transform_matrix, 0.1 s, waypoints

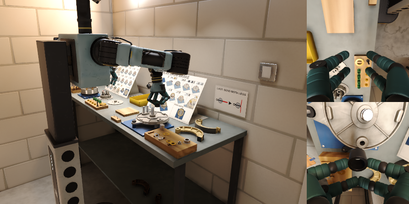R 404 -112 138, 2 -18 -98, 100 10 0, 23, tips 19 -20 109, 19 20 109, -19 6 108, -19 -6 108. L 303 335 200, -1 0 -100, -100 -3 1, 32, tips 19 24 131, 19 -24 131, -19 -24 131, -19 23 131. Base. Camera -319 -1090 527, 55 79 -29, 82 -57 0
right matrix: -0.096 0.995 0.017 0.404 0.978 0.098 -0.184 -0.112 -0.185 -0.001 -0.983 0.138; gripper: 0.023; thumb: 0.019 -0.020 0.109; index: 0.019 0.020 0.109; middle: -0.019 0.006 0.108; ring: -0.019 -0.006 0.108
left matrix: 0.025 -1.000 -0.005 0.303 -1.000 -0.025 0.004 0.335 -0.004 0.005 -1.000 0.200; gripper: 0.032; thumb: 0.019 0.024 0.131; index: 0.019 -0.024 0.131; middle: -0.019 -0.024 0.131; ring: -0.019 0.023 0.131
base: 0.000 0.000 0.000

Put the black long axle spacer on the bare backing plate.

right matrix: -0.083 0.996 0.018 0.414 0.980 0.085 -0.179 -0.049 -0.180 0.003 -0.984 0.136; gripper: 0.009; thumb: 0.019 -0.015 0.106; index: 0.019 0.013 0.105; middle: -0.019 0.001 0.104; ring: -0.019 0.000 0.104
left thumb: 0.018 0.024 0.131; index: 0.019 -0.025 0.131; ring: -0.019 0.025 0.131
